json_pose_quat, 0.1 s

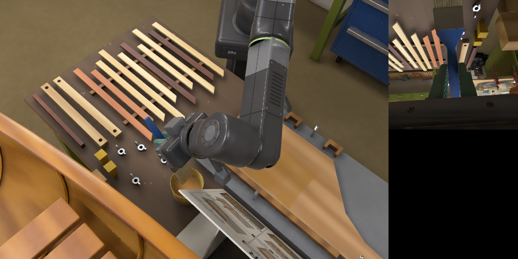R 670 -202 187, -35 -57 -74, 86 -52 0, 15. Base. Camera 1040 -97 846, -52 -6 -85, -14 99 2
{"arm": {"position": [0.670, -0.202, 0.187], "rotation": [0.175, 0.813, 0.459, -0.312], "gripper": 0.015}, "base": [0.000, 0.000, 0.000]}

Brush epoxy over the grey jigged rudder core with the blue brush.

{"arm": {"position": [0.673, -0.205, 0.185], "rotation": [0.176, 0.813, 0.459, -0.311], "gripper": 0.000}}
